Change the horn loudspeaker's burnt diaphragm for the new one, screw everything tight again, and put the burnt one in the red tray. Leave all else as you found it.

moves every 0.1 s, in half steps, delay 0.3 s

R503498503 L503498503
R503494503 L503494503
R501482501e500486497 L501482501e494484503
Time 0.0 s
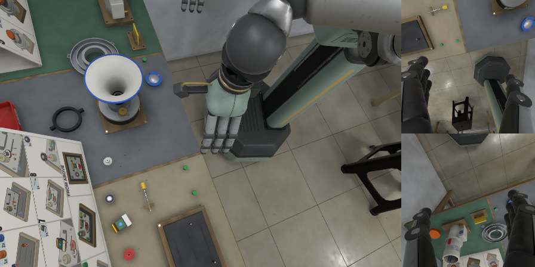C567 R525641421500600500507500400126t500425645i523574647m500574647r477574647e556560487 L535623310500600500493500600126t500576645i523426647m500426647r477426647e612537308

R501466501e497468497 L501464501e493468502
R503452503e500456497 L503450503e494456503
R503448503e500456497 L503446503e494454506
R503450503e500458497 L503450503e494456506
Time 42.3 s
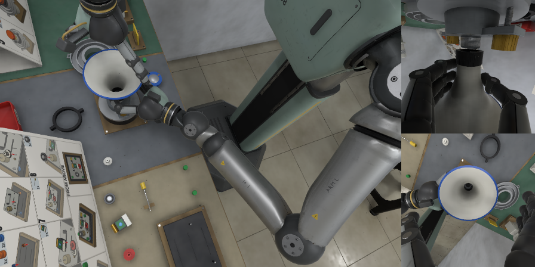C567 R479627342500600500415500553126t500408635i523590636m500591636r477590636e500524409 L479659342411511545454496411038t500529645i523475647m500473647r477466646e584632248

L556486427499488499500
L563490416499488499500
L566490414499488499500e573452456
L564490415500488500500
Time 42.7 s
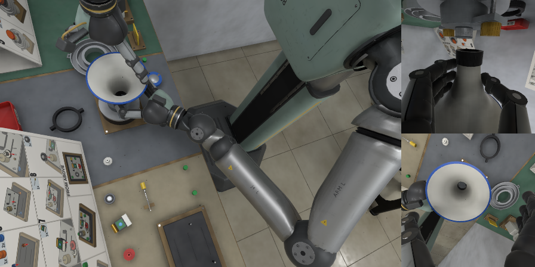C567 R479627342500600500415500553126t500408635i523590636m500591636r477590636e500524409 L484656335410512542457496410038t500529645i523475647m500473647r477466646e590629244

R500498503500504500500 L560490417500488500500
R500498503500524500500 L560490417500488500500
R501498501500546500500 L562488415500486500500
R501498501500566500500 L564488415500486500500
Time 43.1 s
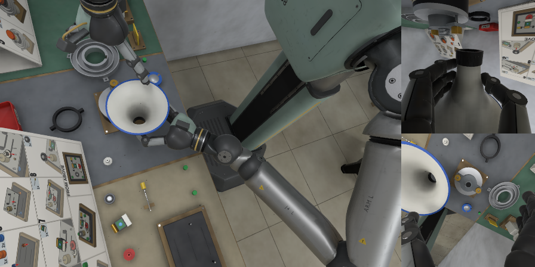C567 R479627341500600500415500553126t500408635i523590636m500591636r477590636e500524409 L497654316407514533466496406038t500529645i523475647m500473647r477466646e606619234

R503498503500576500500 L563488419500488503500
R502500504500582500500 L565490418500488503500
R500500503500582500500 L565492418500486503500
R500498503500582500500 L560490419500486503500
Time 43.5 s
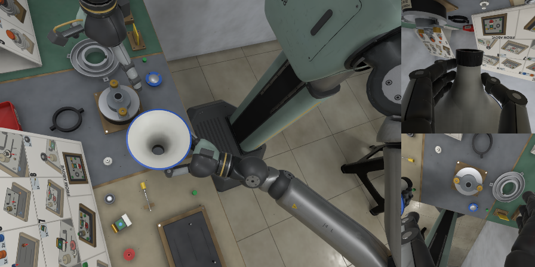C567 R479627341500600500436500577126t500408635i523590636m500591636r477590636e498526410 L511652297404514524475497403038t500529645i523475647m500473647r477466646e623606229

R501498501500580500500 L555490422500488503500
R500498503500570500500 L545494438500490503500
R502500504500554500500 L532496458
R503500503500532500500 L518498478500496500500
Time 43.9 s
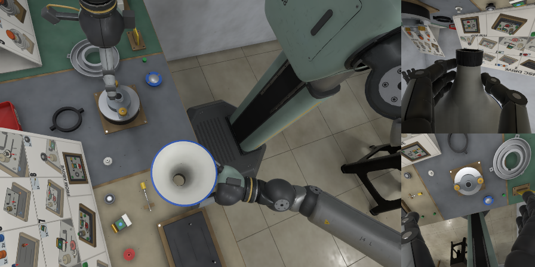C567 R479627341500600500492500600126t500408635i523590636m500591636r477590636e495531411 L524650278402513515484496401038t500529645i523475647m500473647r477466646e635592228

hold
hold
R500498503
hold
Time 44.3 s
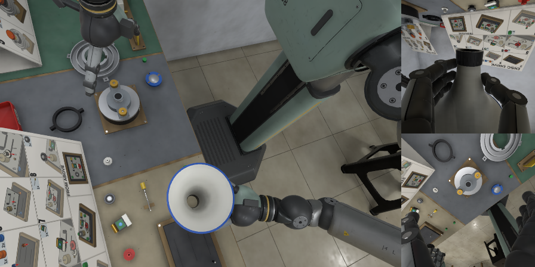C567 R479627341500600500533500595126t500408635i523590636m500591636r477590636e493534412 L532649268401512510489496401038t500529645i523475647m500473647r477466646e639585228

Rt500502502i500502499m500498502r500502499
Rt500507505i500504498m500492505r500504498
Rt500513509i500510495m500487509r500507497
Rt500514509i500507497m500486509r500509495
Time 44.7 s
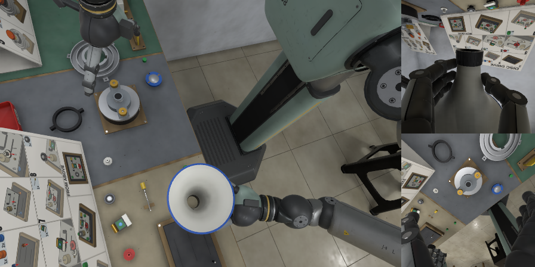C567 R479627341500600500533500594126t500408635i523590636m500590636r477590636e493534412 L532649268401512510490497401038t500529645i523475647m500473647r477466646e639585228

Rt500511506r500505497
Ri500503497m500494503r500504497
Rr500503498
hold
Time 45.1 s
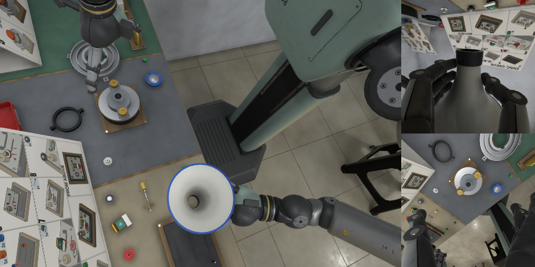C567 R479627341500600500533500594126t500419643i523600632m500578645r477599632e493534412 L532649268401512510490497401038t500529645i523475647m500473647r477466646e639585228

R502500504500504500500t500502500m500498500
R500514508500524500500t500506500m500494500
R496530513500546500500t500509500m500492500e489520503
R493544519500570500500t500510500m500490500
